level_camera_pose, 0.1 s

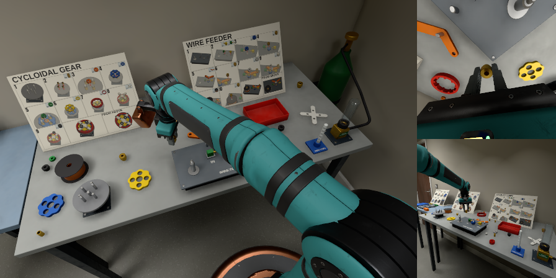R -162 631 540, -7 99 10, -23 8 -97, 24. Camera 734, -5 76 64, 100 6 0
R459658385493599510477508403024

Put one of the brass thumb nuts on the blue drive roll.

R472655383493599510496510401000
